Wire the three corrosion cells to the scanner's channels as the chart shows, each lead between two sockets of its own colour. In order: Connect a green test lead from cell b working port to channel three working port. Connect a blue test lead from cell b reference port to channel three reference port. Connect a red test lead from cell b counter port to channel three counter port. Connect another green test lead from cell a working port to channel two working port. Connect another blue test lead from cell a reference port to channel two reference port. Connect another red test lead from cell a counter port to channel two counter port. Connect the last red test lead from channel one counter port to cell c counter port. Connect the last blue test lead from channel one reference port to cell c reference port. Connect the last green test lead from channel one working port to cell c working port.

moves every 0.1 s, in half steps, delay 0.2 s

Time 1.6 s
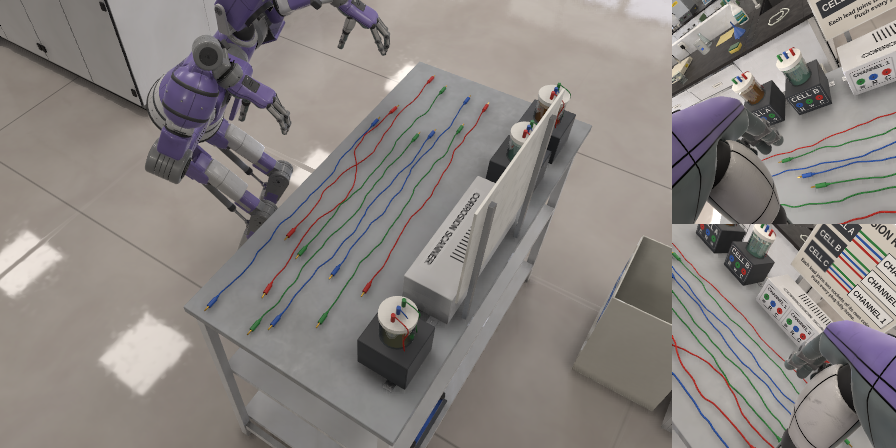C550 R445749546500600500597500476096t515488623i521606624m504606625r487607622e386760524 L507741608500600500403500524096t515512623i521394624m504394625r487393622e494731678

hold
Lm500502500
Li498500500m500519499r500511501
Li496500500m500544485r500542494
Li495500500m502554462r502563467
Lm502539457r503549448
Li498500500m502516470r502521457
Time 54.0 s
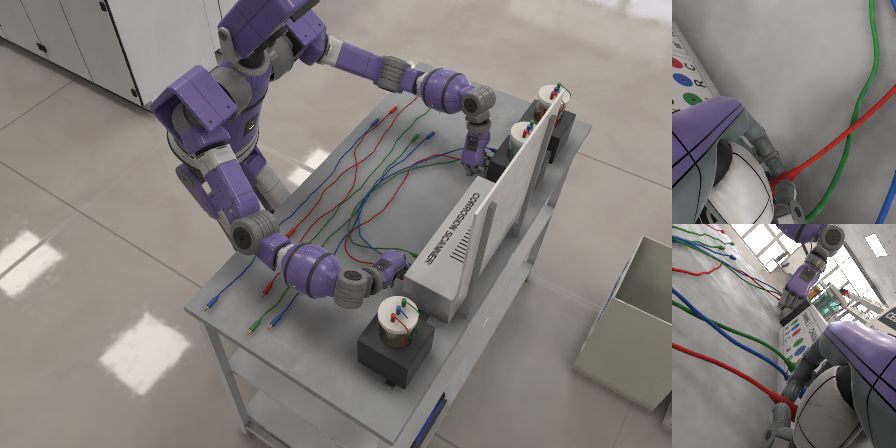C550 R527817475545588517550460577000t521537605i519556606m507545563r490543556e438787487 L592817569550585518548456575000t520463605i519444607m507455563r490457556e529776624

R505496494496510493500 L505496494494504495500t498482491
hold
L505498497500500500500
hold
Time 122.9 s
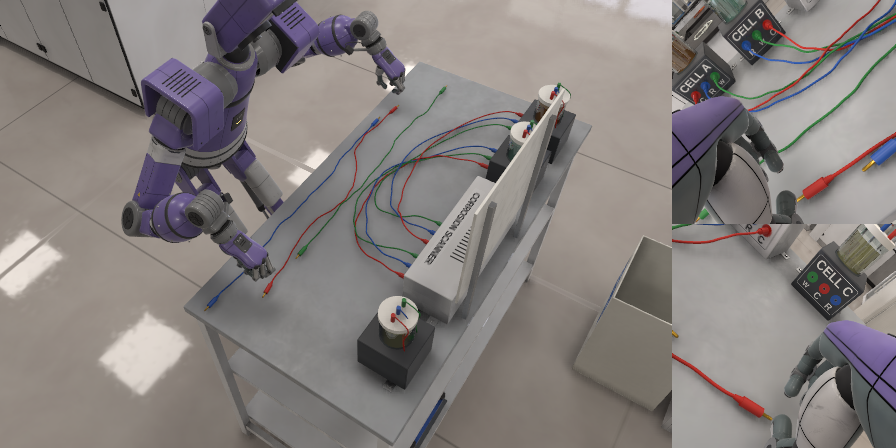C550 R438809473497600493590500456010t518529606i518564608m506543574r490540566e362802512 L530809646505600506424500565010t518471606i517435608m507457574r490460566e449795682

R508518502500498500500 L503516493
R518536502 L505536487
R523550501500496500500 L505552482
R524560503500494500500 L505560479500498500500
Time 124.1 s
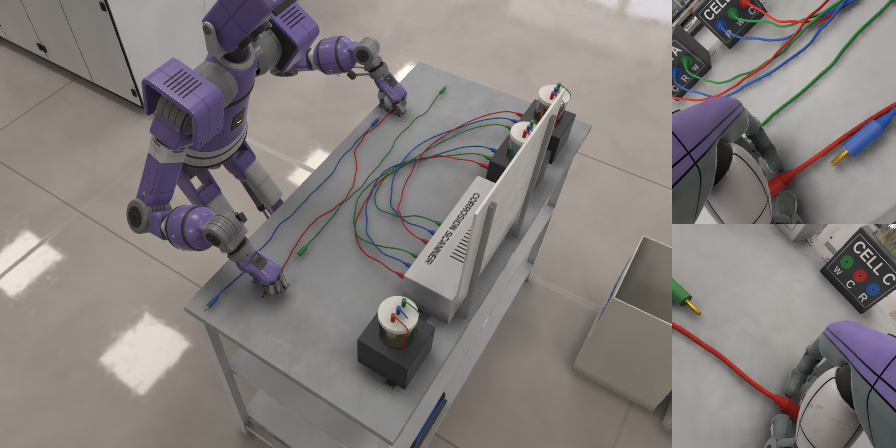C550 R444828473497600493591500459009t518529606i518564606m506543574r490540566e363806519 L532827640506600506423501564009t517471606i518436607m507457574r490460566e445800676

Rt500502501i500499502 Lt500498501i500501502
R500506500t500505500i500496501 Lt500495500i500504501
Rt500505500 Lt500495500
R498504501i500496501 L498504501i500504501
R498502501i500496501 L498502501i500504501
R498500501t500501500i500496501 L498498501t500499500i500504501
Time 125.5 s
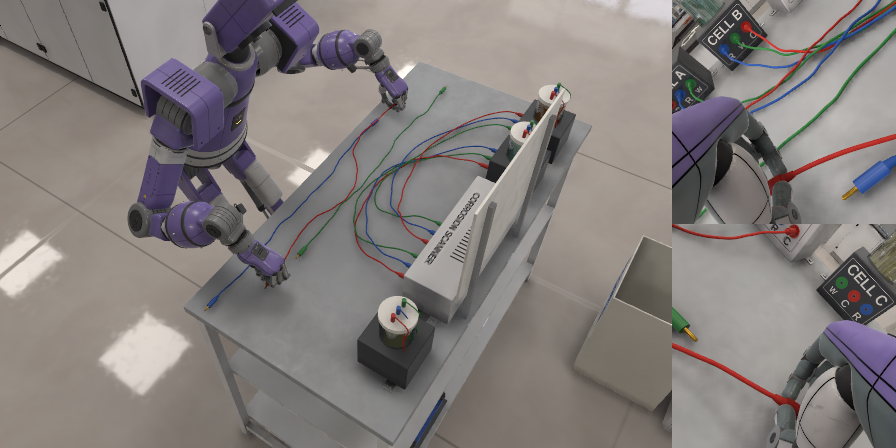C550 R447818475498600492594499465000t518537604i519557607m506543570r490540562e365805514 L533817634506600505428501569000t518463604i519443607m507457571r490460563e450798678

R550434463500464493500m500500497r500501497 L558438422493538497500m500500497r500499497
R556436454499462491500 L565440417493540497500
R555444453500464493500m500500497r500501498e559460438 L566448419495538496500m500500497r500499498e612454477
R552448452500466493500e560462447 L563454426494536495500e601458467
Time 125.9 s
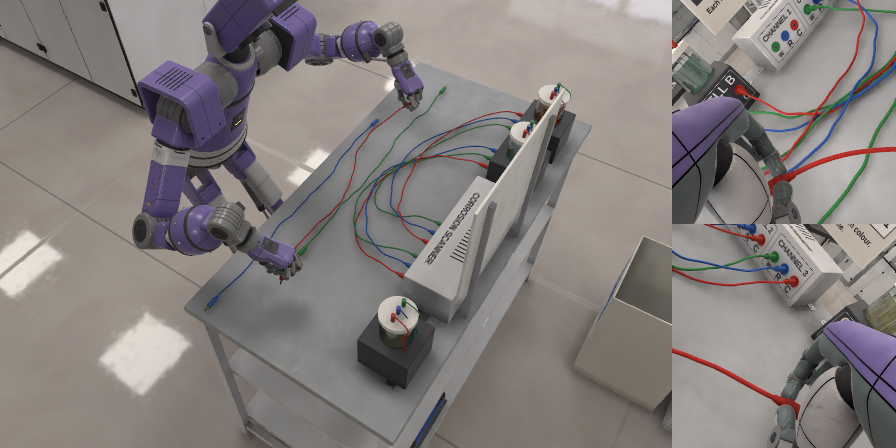C550 R457804468505600492599495489000t518537605i519557607m506543567r490541558e373798499 L544803618509600499449505586000t518463605i519443607m507457567r490459559e474792679

R546456457498472494500e554466456 L559460433492532496500m500499498r500499498e583464462
R537468465498478494500i504480486m500501499r500501499 L548470446493526497500
R530474472498482494500 L537476458495520496500
R518486483499488496500 L522488475496512498500i505520486m500499499r500499499
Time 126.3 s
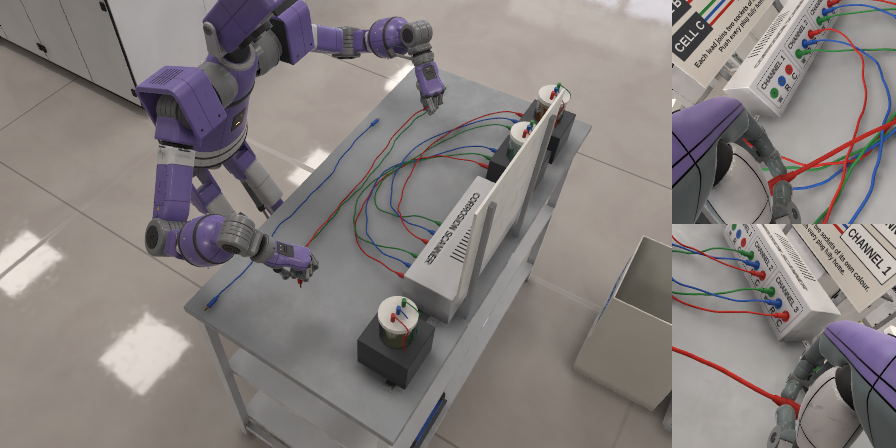C550 R468794459510599493599491512000t518537605i519557607m506543564r490542557e386790487 L556794603510599493472509596000t518463605i519443607m507456564r490458557e496782673

hold
hold
hold
R500500500 L500500500499500498500
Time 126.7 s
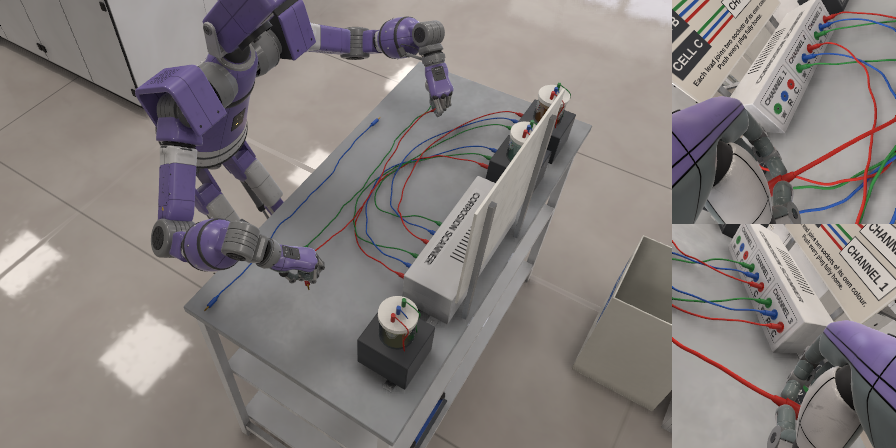C550 R471792456513599494597488520000t518537605i519557607m506544563r490543556e391787484 L560792598510599491479511597000t518463605i519443608m507455563r490457555e503780668

hold
R502500499
R502502499
hold
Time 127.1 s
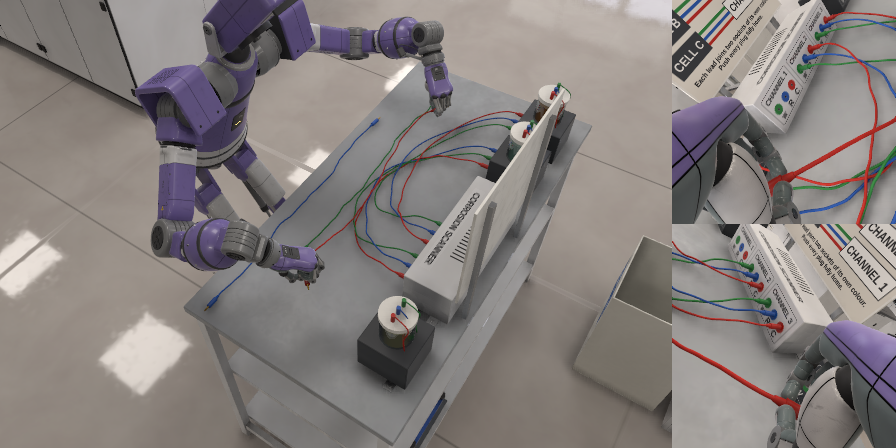C550 R471791456513599494597488520000t518537605i519557607m506544563r490543556e391787484 L560792599511599490479512597000t518463605i519443608m507455563r490457555e502780668

hold
hold
B501498500
B505492500
Rt503518490i504480485m500501499 B511483500
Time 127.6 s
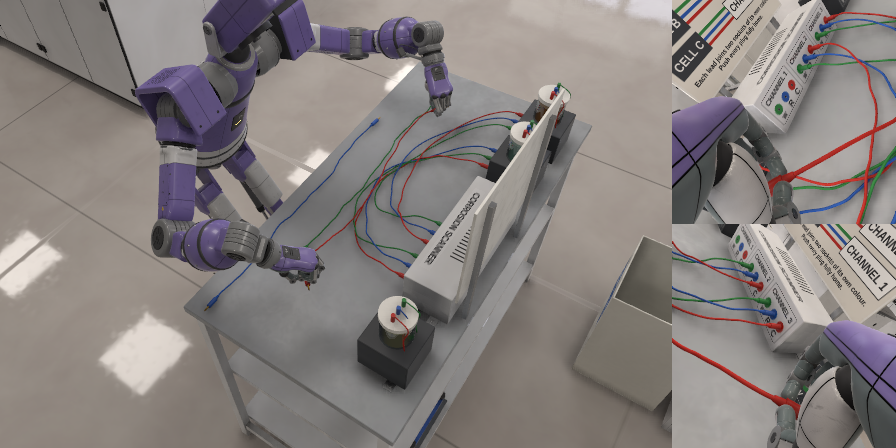C550 R471792455513599493597488519000t518537605i519557607m506544563r490543556e391787484 L560792599511599490479512597000t518463605i519443608m507455563r490457555e502780668

B516476501
B519472501
B519471501
B516474501
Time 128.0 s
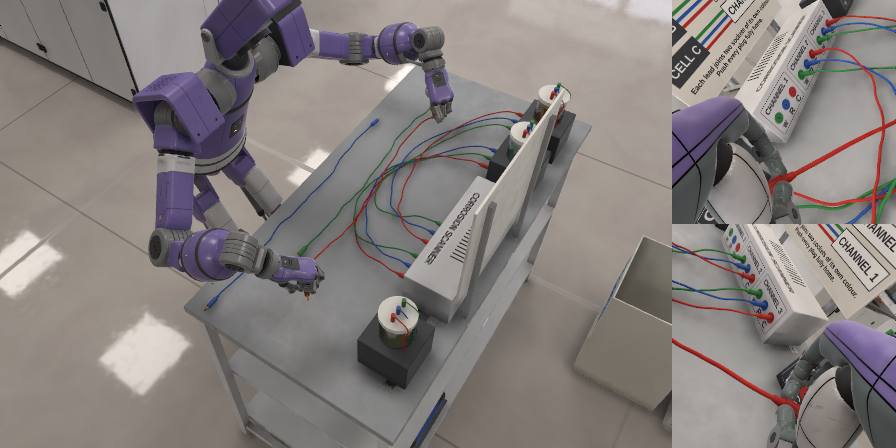C550 R471792446513599493597488520000t518537605i519557607m506545563r490543556e391787476 L560792590511599490479512597000t518463605i519443608m507455563r490457555e502780661

Li505520484 B513479501
B507489500
Lt503481489
R502496506498500501500 L502500506
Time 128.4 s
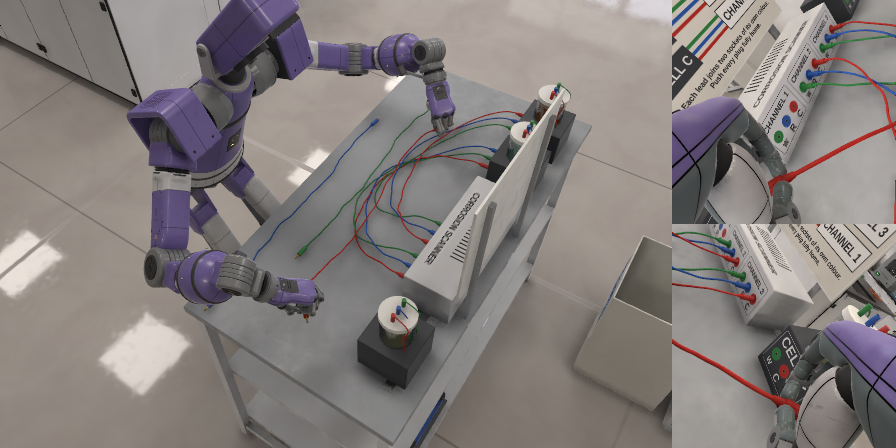C550 R471792434513599494597488520000t518537605i519557607m506545563r490543556e391787463 L559791577511599491479512597000t518463605i519443607m507455563r490457555e501780648

hold
hold
hold
hold
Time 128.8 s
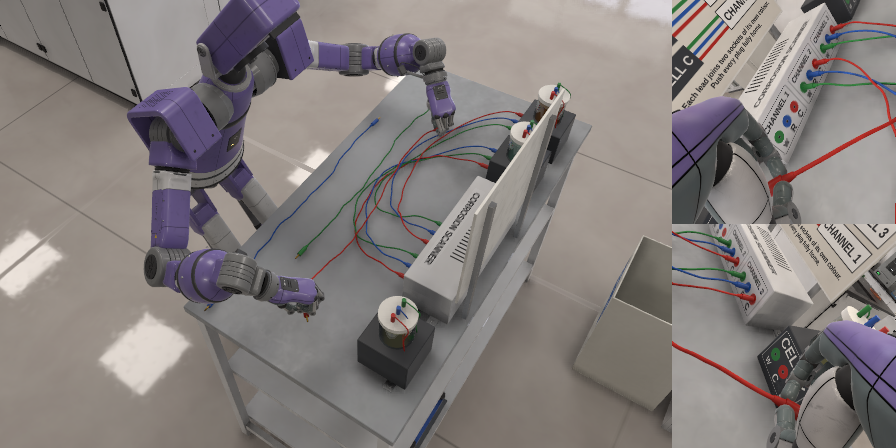C550 R471791435513599493597489520000t518537605i519557607m506545563r490543556e391787462 L560791578511599490479512597000t518463605i519443607m507455563r490457555e501780647

hold
R513510505499490498500 L497508478499510498500
R528522513499478496500 L495516450496522498500
R540532516500468493500 L494524427496532498500
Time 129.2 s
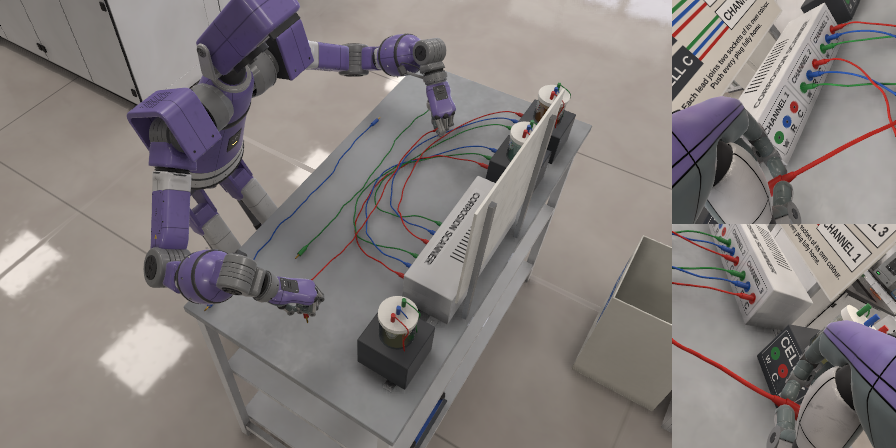C550 R472792434513599493597489521000t518537605i519557607m506545563r490543556e391787462 L560792577511599490480512597000t518463605i519443607m507455563r490457555e501780647

R546538517498462494500 L492532414495538496500
R551544518497458492500 L490538400494544495500
R553544517499458491500 L491542395492548496500
R553546517499458491500 L490546393492548496500t502482490
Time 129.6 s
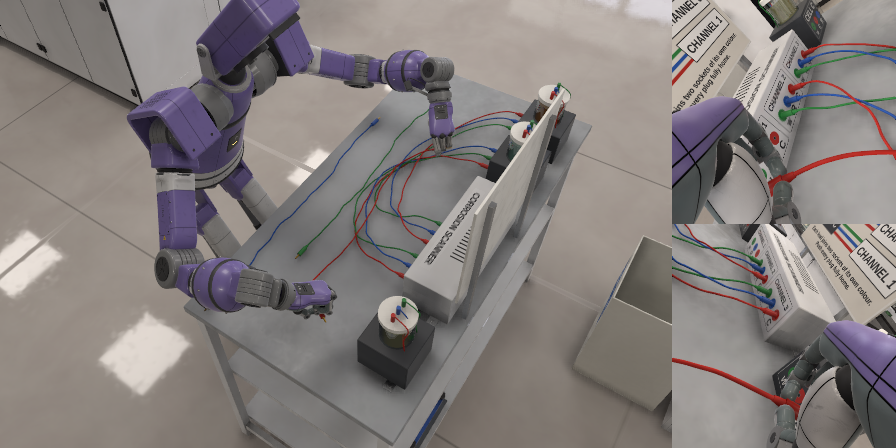C550 R481799438518598496589485544000t518537605i519557607m506545563r490543556e397788463 L558798561510598485504515599000t518463605i519443607m507455563r490457555e506783637

R549544512497460492500 L493548401491546494500
R544542511498462494500 L497546413494542495500
R538538506498466494500i505480484 L501544430495534496500
R528532503498474494500 L504538452495526496500
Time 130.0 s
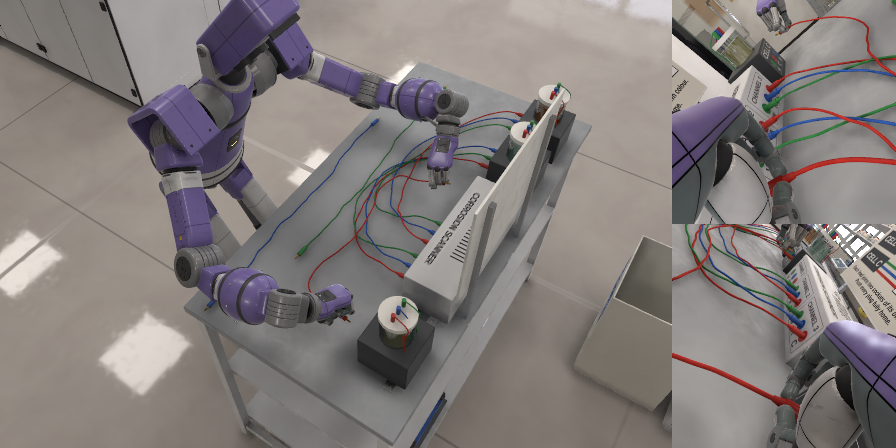C550 R492809441525597502570481569000t518537605i519557607m506545563r490543556e409787464 L556807538506597476539520590000t518463605i519444607m507455563r490457555e512786618

R519524499499480496500 L502532467497520495500
R509512499499490498500 L502518484
L502506496500502500500
hold
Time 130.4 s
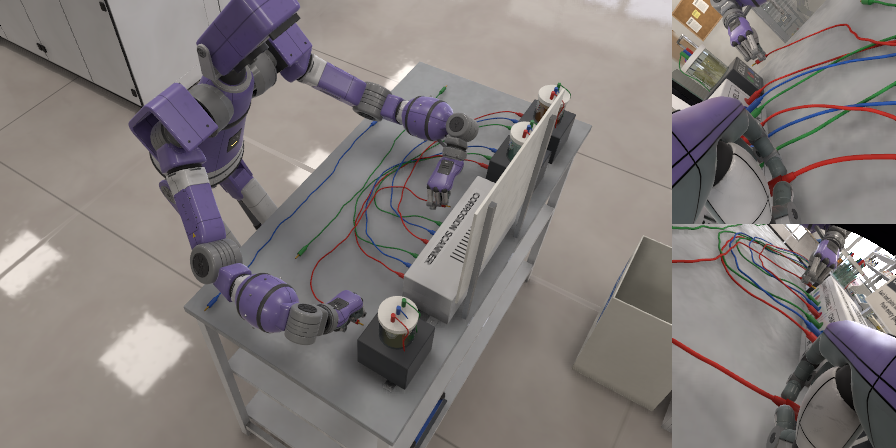C550 R497815442527596507555479580000t518537605i519557607m506545563r490543556e419783464 L557815528504596472555521581000t518463605i519444607m507455563r490457555e514784604

hold
L500500500
R500500500
L502500499
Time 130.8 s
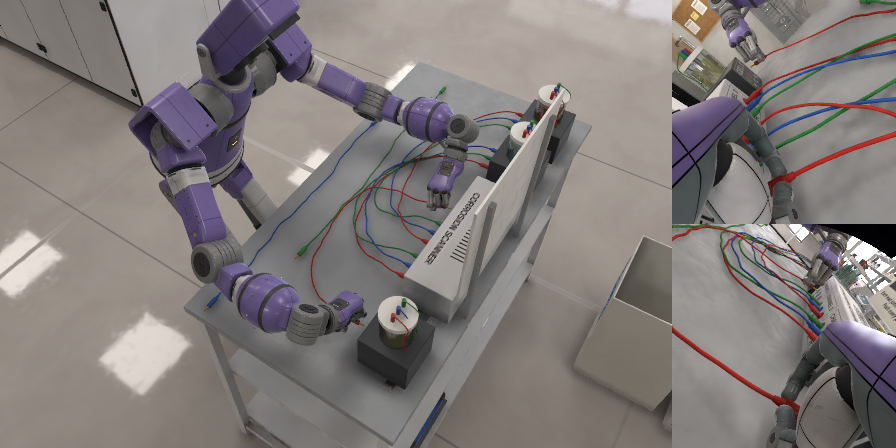C550 R497815442527596506555479581000t518537605i519557607m506545563r490543556e420783464 L557815528504596472555521581000t518463605i519444607m507455563r490457555e514784603

L503500501
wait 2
L500500500
Rt503518491
R503504498 L502504496501500502500
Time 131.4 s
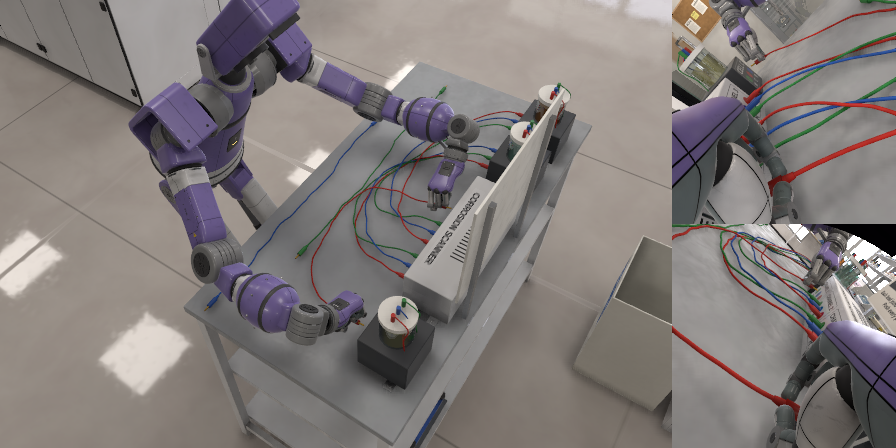C550 R497815442527596506555479581000t518537605i519557607m506545563r490543556e420783464 L557815528504596472555521581000t518463605i519444607m507455563r490457555e514784602

R508512497501498502500 L505508494503500505500
R511514498 L507510493504500507500
R509514496501500502500 L505512494504500507500
R510508493 L505508494503500505500t502482491i505520483
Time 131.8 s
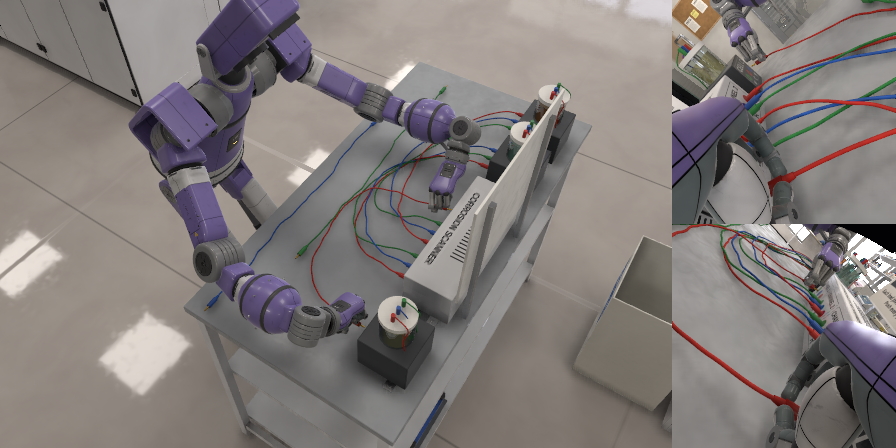C550 R499817441526596507555479581000t519537605i519556607m506545563r490543556e422781464 L558817527501597474554521581000t518463605i519444607m507455563r490457555e515782600

R510504493 L507502493
R513500494 L512498492
R510500493 L510500493
R508500494 L508500494
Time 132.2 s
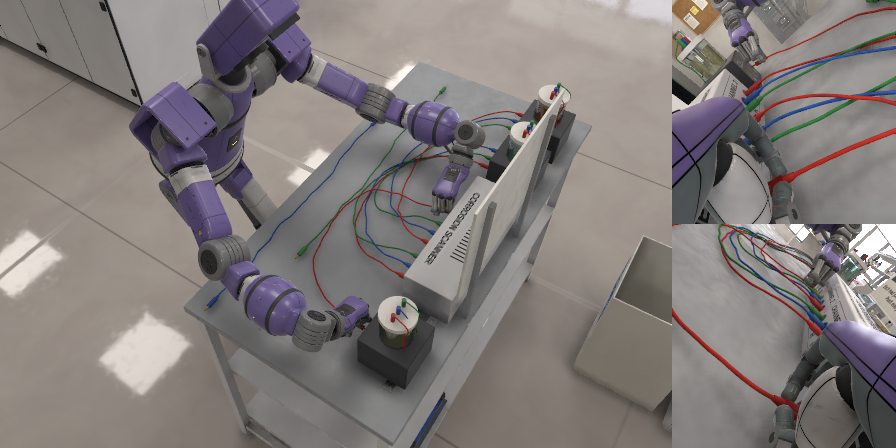C550 R501818440526596507555479581000t519537605i519556607m506545563r490543556e424780464 L559818526499597476554521581000t518463605i519444607m507455563r490457555e516780597

R507500496 L507500496
R505500497 L505500497
R504498495498500497500 L505500497499500498500
R504496495496502493500 L505498497496498493500
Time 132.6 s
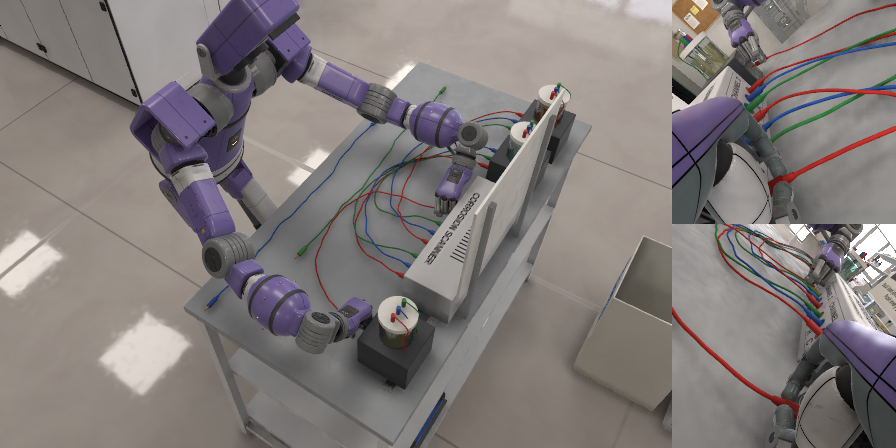C550 R502818439526596507555479581000t519537605i519556607m506545563r490543556e427777464 L561818525499597476554521581000t518463605i519444607m507455563r490457555e517778594

R503494493493504490500 L505494497494496487500
R504492492492504488500i505480483 L508492497493496486500
R504490492491504487500 L508492497490496485500
R504490492491504487500 L508492497489496488500
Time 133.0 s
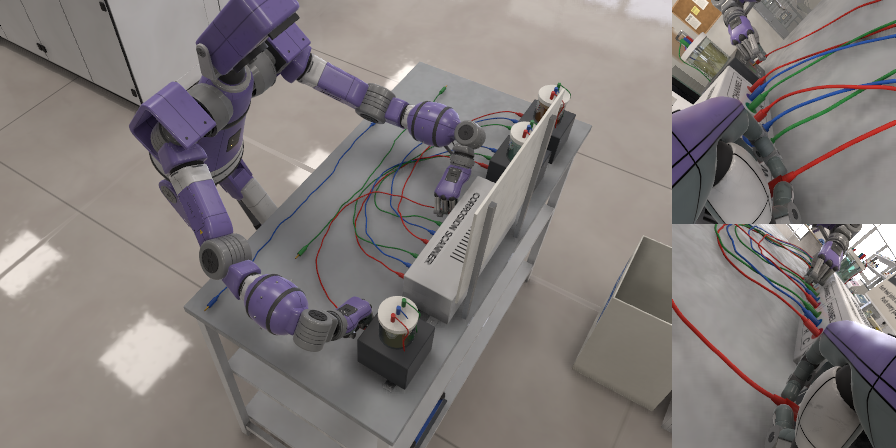C550 R503818439531595503555479581000t519537605i519557607m506545563r490543556e425779464 L561817525505596473554520582000t518463605i519444607m507455563r490457555e516780596

R504492492492504488500 L509492499491496487500
R504494492496502491500 L506494498493498490500
R502494496498502494500
hold
